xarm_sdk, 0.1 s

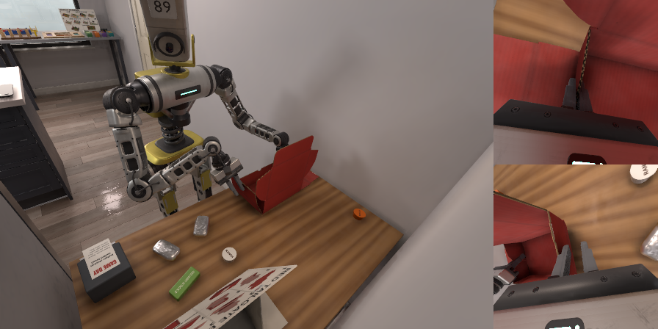R 401 -13 935, 48 21 -85, -16 -93 -32, 21. L 464 312 827, 50 -9 -86, -16 -99 0, 3. Base. Camera 806 -519 1567, -47 63 -61, 76 65 8
right.set_servo_cartesian([401.1, -13.2, 935.3, -159.1, -24.7, -18.7])
right.set_gripper_position(162)
left.set_servo_cartesian([463.8, 312.3, 827.2, 179.7, -30.8, -9.3])
left.set_gripper_position(23)
base.move(0.0, 0.0, 0.0)

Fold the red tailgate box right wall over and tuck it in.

right.set_servo_cartesian([400.9, -11.8, 934.1, -158.9, -24.6, -18.6])
right.set_gripper_position(170)
left.set_servo_cartesian([465.8, 313.7, 826.9, 180.2, -33.7, -9.0])
left.set_gripper_position(3)
